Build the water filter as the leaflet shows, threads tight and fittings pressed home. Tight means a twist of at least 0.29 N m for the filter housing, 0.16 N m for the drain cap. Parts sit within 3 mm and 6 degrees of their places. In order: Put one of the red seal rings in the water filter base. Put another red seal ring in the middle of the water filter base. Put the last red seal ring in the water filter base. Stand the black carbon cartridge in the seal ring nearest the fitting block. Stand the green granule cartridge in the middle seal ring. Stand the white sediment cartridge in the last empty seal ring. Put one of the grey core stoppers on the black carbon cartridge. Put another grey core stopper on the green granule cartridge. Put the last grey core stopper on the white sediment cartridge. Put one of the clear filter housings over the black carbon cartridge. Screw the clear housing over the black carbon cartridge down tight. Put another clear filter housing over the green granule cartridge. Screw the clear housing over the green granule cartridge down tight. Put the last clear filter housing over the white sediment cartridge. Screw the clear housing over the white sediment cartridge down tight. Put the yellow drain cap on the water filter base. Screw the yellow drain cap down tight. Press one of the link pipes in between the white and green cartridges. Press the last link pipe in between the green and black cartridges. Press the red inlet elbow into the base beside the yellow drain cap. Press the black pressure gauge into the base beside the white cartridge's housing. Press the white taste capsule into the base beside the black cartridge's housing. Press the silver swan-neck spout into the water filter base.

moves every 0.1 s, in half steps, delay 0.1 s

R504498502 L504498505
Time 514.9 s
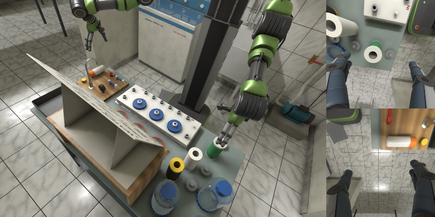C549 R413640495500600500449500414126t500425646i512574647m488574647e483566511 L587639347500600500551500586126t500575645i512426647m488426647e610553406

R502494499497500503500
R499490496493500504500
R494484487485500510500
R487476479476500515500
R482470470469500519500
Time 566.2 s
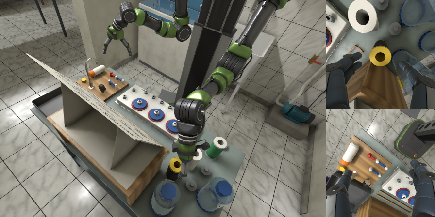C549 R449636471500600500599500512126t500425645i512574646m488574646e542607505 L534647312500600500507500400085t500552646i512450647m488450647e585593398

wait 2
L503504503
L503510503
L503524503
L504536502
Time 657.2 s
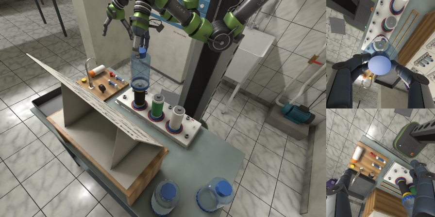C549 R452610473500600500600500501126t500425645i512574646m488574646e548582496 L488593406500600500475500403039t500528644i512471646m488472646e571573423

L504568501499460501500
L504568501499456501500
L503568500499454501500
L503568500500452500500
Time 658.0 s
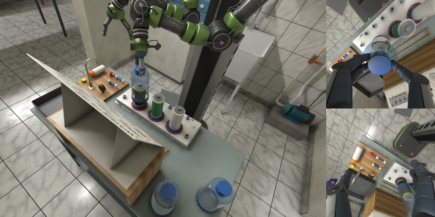C549 R452610473500600500600500501126t500425645i512574646m488574646e548582496 L488616406500600500522500402039t500528644i512471646m488472646e571573423

L504550498500464500500
L503536500500474500500
L503520500
hold
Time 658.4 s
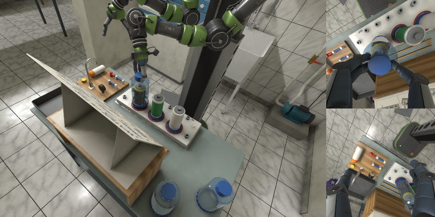C549 R452610473500600500600500501126t500425645i512574646m488574646e548582496 L489624406500600500540500408039t500528644i512471646m488472646e568572423

hold
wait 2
L501502501500500503500
L500506503
L500512503
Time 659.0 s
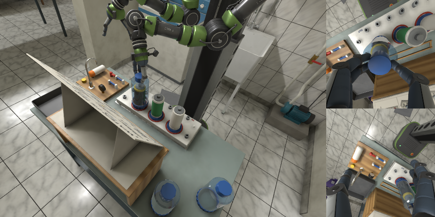C549 R452610473500600500600500501126t500425645i512574646m488574646e548582496 L488625406500600500541500409039t500528644i512471646m488472646e568572422

L501514501501500501500
L501514501t500481495i500518494
L503512500
L501512501
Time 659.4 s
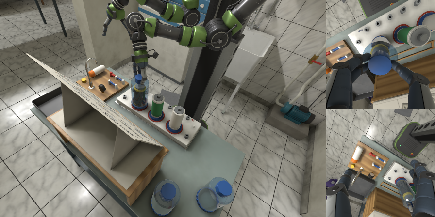C549 R452610473500600500600500501126t500425645i512574646m488574646e548582496 L488627406499600500541501409039t500528644i512472646m488472646e568572422

hold
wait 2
L501508501
L501504501
L501504501500506500500
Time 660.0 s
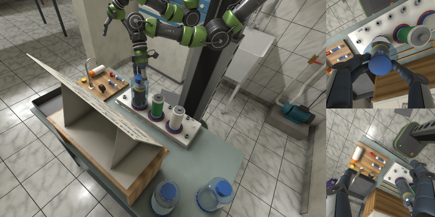C549 R452610473500600500600500501126t500425645i512574646m488574646e548582496 L488628406499600500541501409039t500529644i512472645m488472646e568572422

L501504501500514500500
L500504500500526500500
L500504500501536501500
L500504500501544501500
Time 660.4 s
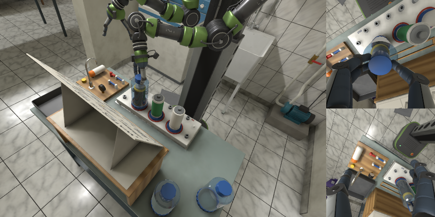C549 R452610473500600500600500501126t500425645i512574646m488574646e548582496 L488627406499600500534500406039t500529645i512472645m488473646e569572423

L500504500501546501500
L500504500500548500500
L500506500500548500500
L500506500500548500500
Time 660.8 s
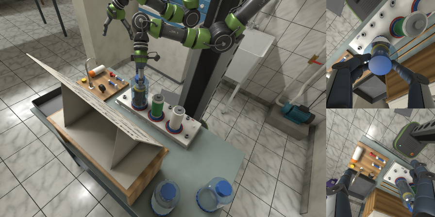C549 R452610473500600500600500501126t500425645i512574646m488574646e548582496 L488628406499600501510501401039t500529645i512472645m488472646e573574423

L500504500501548501500
L499504501501548501500
L499504501501548501500
L499504501500548500500
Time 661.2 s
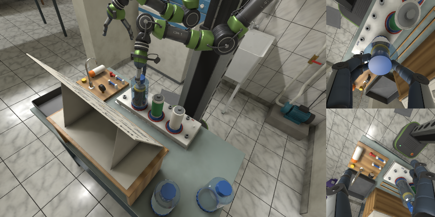C549 R452610473500600500600500501126t500425645i512574646m488574646e548582496 L488628406499600501485501401039t500529645i512472645m488472646e577576423

L499506501500548500500
L499504501500548500500
L499504501501548501500
L499504501501548501500
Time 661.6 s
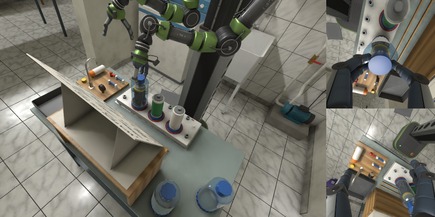C549 R452610473500600500600500501126t500425645i512574646m488574646e548582496 L488628406500600501460501408039t500529644i512472645m488472646e581578423

L499504501501548501500
L497504503500548500500
L497504503500548500500
L497504503500548500500
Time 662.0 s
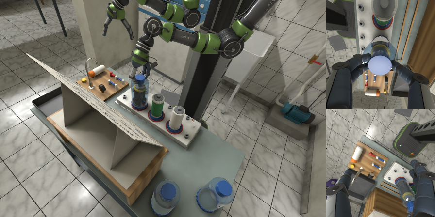C549 R452610473500600500600500501126t500425645i512574646m488574646e548582496 L488628406500600501439501421039t500528644i512472645m488472646e584579422

L499506504501548501500
L499506504501548501500
L499506504500548500500
L499506504500550500500
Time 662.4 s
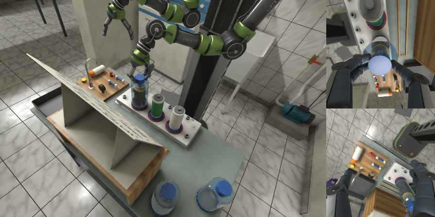C549 R452610473500600500600500501126t500425645i512574646m488574646e548582496 L488628406500600501421501439039t500528644i512472645m488472646e587580421

L499506504500548500500
L499506504500542500500
L499506504500532500500
L499504504503522500500
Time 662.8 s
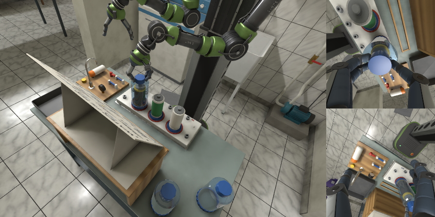C549 R452610473500600500600500501126t500425645i512574646m488574646e548582496 L488628406500600501408501460039t500528644i512472645m488472646e589581420

hold
hold
L499504504500502500500
hold
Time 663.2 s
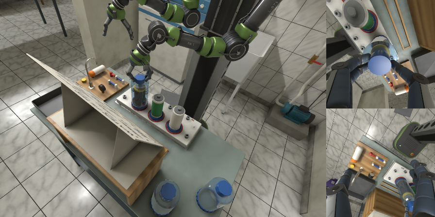C549 R452610473500600500600500501126t500425645i512574646m488574646e548582496 L488628406500600502406501466039t500528644i512471645m488472646e589581420

hold
Lt500485497i500514497m500514497
L502502504t500495499i500505499m500505499
Lt500501500i500499500m500499500
L503502506499500501500t500502500i500498500m500498500
L506502505t500503500i500497500m500497500
Lt500504500i500497500m500496500
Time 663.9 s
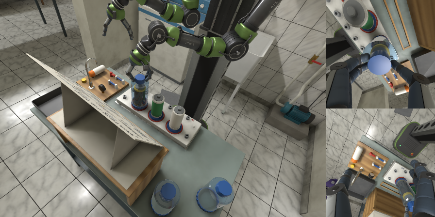C549 R452610473500600500600500501126t500425645i512574646m488574646e548582496 L488628406500600501406500467044t500530645i512468646m488469646e590581420

Lt500511500i500491500m500492500
Li500493501
L503498500t500507501m500494501
hold
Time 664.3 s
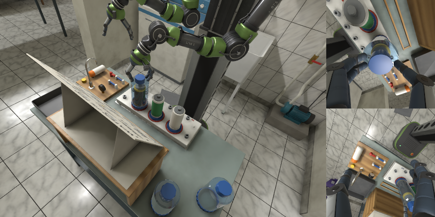C549 R452610473500600500600500501126t500425645i512574646m488574646e548582496 L488628407500600501406500466061t500540645i512461646m488462646e590581420

L503498500500498500500
L503500500500488500500
L503500500500472500500
L501500501500452500500
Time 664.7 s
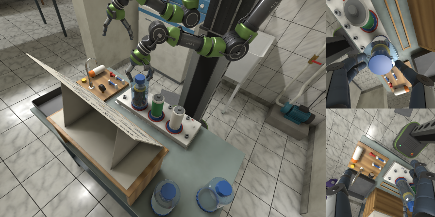C549 R452610473500600500600500501126t500425645i512574646m488574646e548582496 L488628406500600501407500464064t500541646i512460647m488460647e590581420

L501500501500432500500
L501500501500420500500m500500499
L501500501497416500500
L501498501497414500500
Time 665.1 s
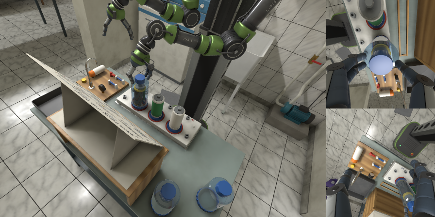C549 R452610473500600500600500501126t500425645i512574646m488574646e548582496 L488628406500600501425501434064t500541646i512460647m488460647e588581421

L501498501497412500500
L501498501499412501500
L501498501500412500500i500499500
L503498500500412500500
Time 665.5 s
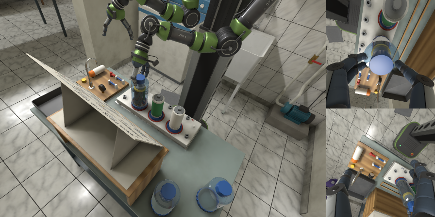C549 R452610473500600500600500501126t500425645i512574646m488574646e548582496 L488628407499600501463500407064t500542646i512460647m488460646e582579423

L503498500499412499500
L503498500499412499500
L503498500499416499500
L503498500500426500500
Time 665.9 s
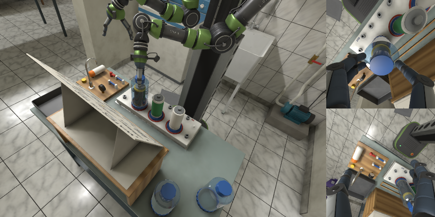C549 R452610473500600500600500501126t500425645i512574646m488574646e548582496 L488628407499600500510500401065t500542646i512460646m488460646e574575423

L503498500500442500500
L503498500500462500500
hold
hold
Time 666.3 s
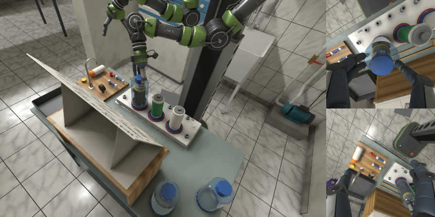C549 R452610473500600500600500501126t500425645i512574646m488574646e548582496 L488628407499600500540500408065t500542646i512460646m488460646e568572423

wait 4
L504498498
hold
hold
hold
